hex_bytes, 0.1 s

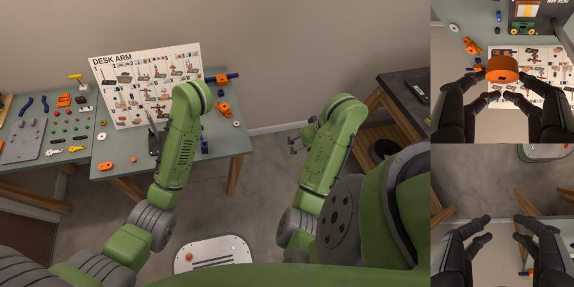R 307 654 360, -3 98 18, -98 1 -18, 39, tips 19 -28 147, 18 28 147, -18 27 147, -18 -27 147. L -78 547 472, -11 76 64, -99 0 -17, 51, tips 18 33 146, 18 -34 146, -18 -10 141, -18 9 140. Base. Camera 784, 0 87 49, 100 0 0

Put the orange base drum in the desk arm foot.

800800800800800800AED8008008008008008008008008008008008007899207A279C807785B6280082A80D8007C58148007C581680083B816800800800
